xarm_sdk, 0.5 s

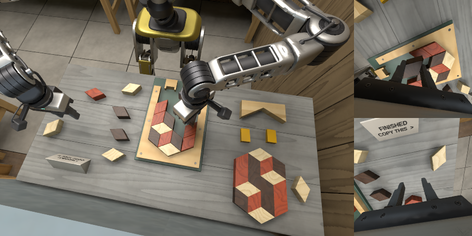R 468 -230 87, 0 1 -100, 4 -100 -1, 44. L 410 174 102, 0 0 -100, 80 -60 0, 37. Base. Camera 621 176 641, -34 -8 -94, -17 98 -2
right.set_servo_cartesian([468.0, -230.0, 86.7, -179.7, 0.1, 2.3])
right.set_gripper_position(343)
left.set_servo_cartesian([409.8, 174.2, 102.3, -179.8, -0.1, 53.0])
left.set_gripper_position(289)
base.move(0.0, 0.0, 0.0)

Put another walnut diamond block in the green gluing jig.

right.set_servo_cartesian([499.3, -314.4, 71.4, -179.7, 0.1, 3.2])
left.set_servo_cartesian([423.0, 143.0, 84.3, -180.1, -0.2, 59.5])
left.set_gripper_position(212)
